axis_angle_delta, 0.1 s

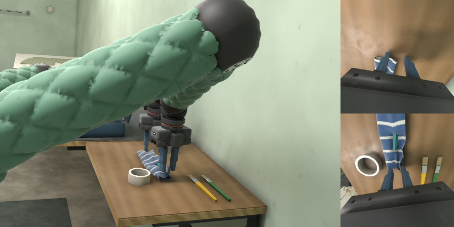R 695 110 47, 0 0 -100, 100 8 0, 22. L 744 340 19, 0 0 -100, 98 -21 0, 40. Camera 215 -846 476, 43 87 -24, 90 -41 11

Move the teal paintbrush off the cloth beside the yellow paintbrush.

right position: 0.0 -0.1 1.0; rotation: -0.05 0.12 -0.99 0.5; gripper: 2.6
left position: -0.1 0.1 1.2
